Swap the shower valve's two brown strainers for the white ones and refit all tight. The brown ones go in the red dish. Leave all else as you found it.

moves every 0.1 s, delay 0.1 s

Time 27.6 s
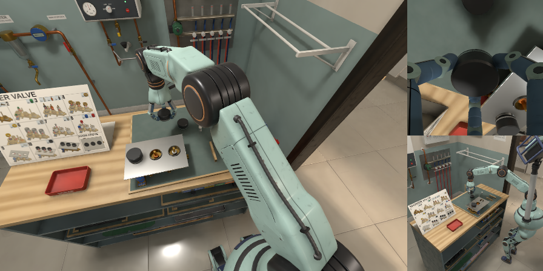C552 R459640384500600499519499402049t500468646i527516646m471516646e508559315 E483552

R500555500
R500549498
R500536499
R500524499
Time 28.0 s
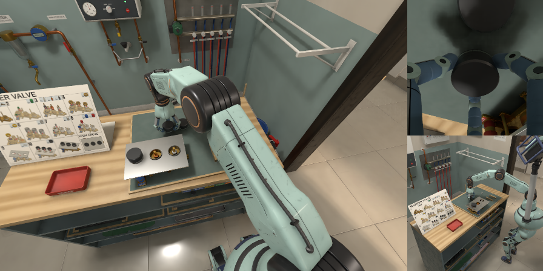C552 R459659384500600499519499402049t500468646i527516646m471516646e506565318 E483552

R500512499
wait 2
Rt500519493i477487489m525486489
Rt500506498i492495497m509495497
Rt500499500i501500500m499500500
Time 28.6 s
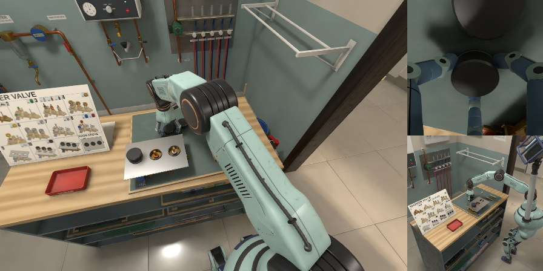C552 R459663384500600500519500402050t500467646i528516646m470516646e505567319 E483552

Rt500497500i503501500m498502500
Rt500496500i504502500m496502500
Rt500489500i510506500m491506500
hold
Rm492505500
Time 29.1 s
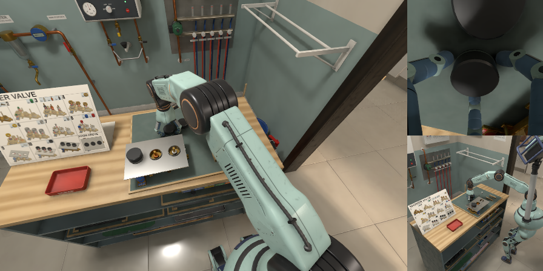C552 R459663384500600500519500402065t500459646i535520646m465520646e505567319 E483552

Rt500498500m495504500
Rt500500501
R500499500i500500501
R500490500
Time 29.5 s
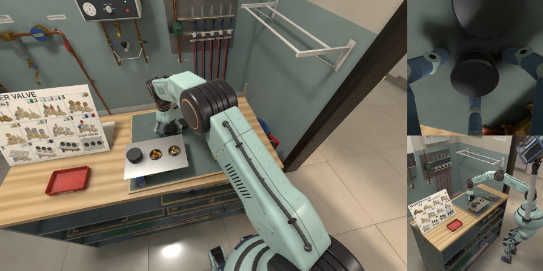C552 R459663384500600500519500402076t500455646i539523646m459524646e505567319 E483552

R500478500m501499500
R499463501m502498501
R499453501
R499444499m502499500
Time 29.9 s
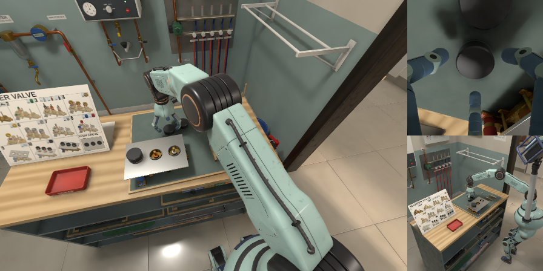C552 R459652384500600500519500402075t500455647i539523647m460523647e506563317 E483552

R497441494t500498500i502501500m499500500
R489455477500498500500m499501500
R479475458500496500500
R474489446499495500500
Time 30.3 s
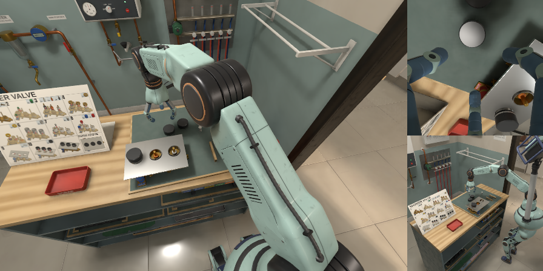C552 R456631377500600501521501402077t500454647i540523647m460523647e508553311 E483552

R473497444499494500500
R473500443500494500500
R472500443500494500500
R474500447499495500500
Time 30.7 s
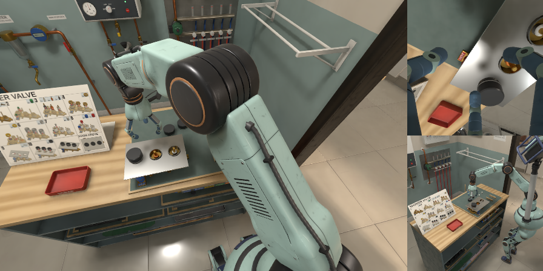C552 R444629353500600501529501404077t500453647i541523647m460523647e506541298 E483552

R478501453499496499500
R484503467499497500500
R490505479499497500500
R496504490
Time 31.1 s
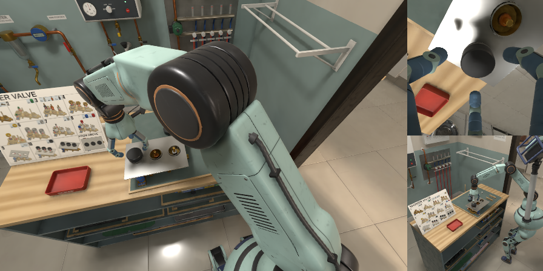C552 R436630335500600500535500406078t500453647i541523647m460523647e502537289 E483552

hold
hold
hold
R500507500
R500514500
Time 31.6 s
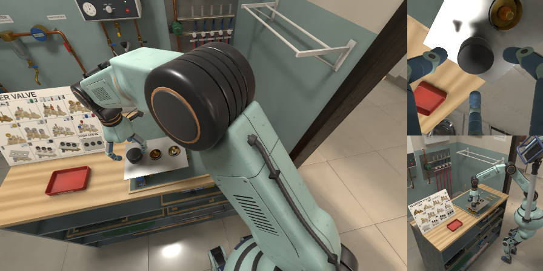C552 R435631334500600500536500407078t500453647i541523647m460523647e502537289 E483552

R501519500
R501521500
R500518501
R500514500
